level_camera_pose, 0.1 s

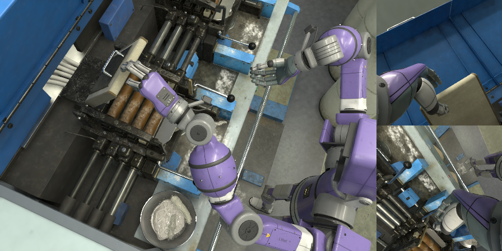R 208 799 514, -98 18 5, 18 98 -1, 14, tips 15 32 124, 21 61 125, 4 61 125, -12 62 121. L -149 635 395, -76 37 52, 31 93 -22, 54, tips 15 -12 124, 24 -81 125, 6 -81 126, -10 -41 66. Base. Camera 1067, -1 93 38, 100 1 0
R552700379402518505518598499014t500500500i500500500m500500500r500500500 L463659349424537552531593478054t500500500i500500500m500500500r500500500 B500500500

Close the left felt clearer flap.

Rm500499500 L457663352424538552531593478054
